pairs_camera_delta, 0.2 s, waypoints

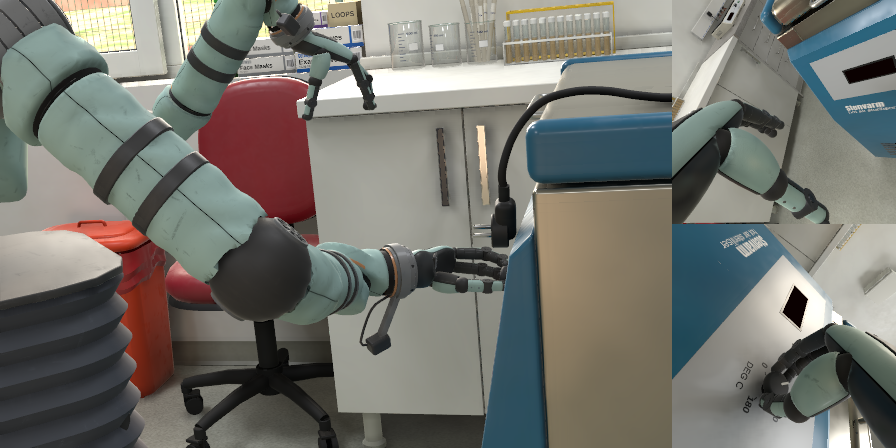R 198 65 1210, 96 17 -23, 28 -40 87, 21, tips 12 21 104, 18 55 106, 3 55 105. L 5 -161 1394, 10 97 24, -87 20 -46, 81, tips 13 10 103, 18 -89 104, 3 -89 105. Camera 1147, -10 -97 -24

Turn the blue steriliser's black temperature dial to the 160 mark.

R: position x=-1 y=-1 z=+1 rotation rx=+22.2 ry=+3.4 rz=-5.6 grip=-15 thumb thumb_x=+1 thumb_y=+14 thumb_z=-4 index index_x=-1 index_y=-10 index_z=-3 middle middle_x=+0 middle_y=-4 middle_z=-2 | L: position x=+0 y=+0 z=+0 rotation rx=+0.0 ry=+0.0 rz=-0.1
